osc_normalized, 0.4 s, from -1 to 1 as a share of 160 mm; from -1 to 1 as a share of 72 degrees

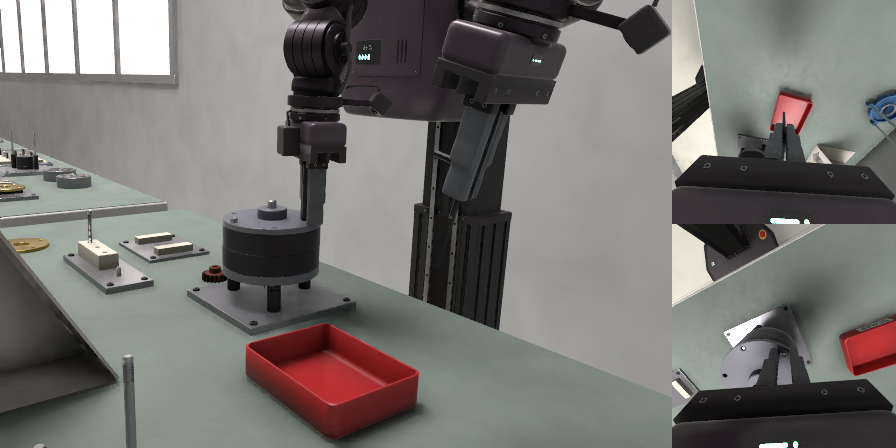R 377 128 133, 0 -1 -100, 33 94 -1, 16. L 459 428 222, 4 -26 -97, 99 14 0, 5. Base. Camera 855 725 293, -64 -74 -22, -76 65 4

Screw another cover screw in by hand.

[-0.001, -0.002, 0.005, 0.004, 0.005, 0.665, 0.72, 0.000, 0.000, 0.000, 0.000, 0.000, 0.000, 1.00, 0.000, 0.000, 0.000]
